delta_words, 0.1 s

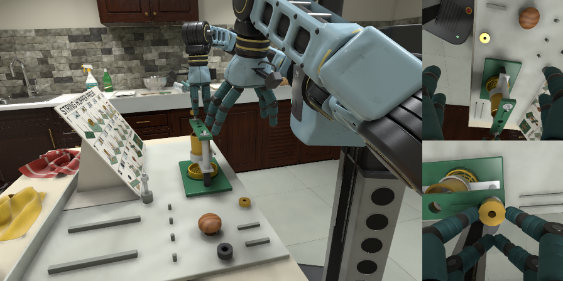R -40 168 763, 0 100 0, -15 0 99, 25, tips 18 -21 131, 19 20 131, -19 7 130, -19 -5 130. L 58 135 493, -10 97 23, -93 -1 -36, 112, tips 18 66 131, 19 -66 131, -19 -67 131, -19 66 131. Base. Camera 377, -1 34 94, 100 4 0

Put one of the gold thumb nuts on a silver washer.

R left 1 down 1 away 1 close 15t500506498i500491497m500493497r500507497 Lt500500500i500500500m500500500r500500500 B500500500
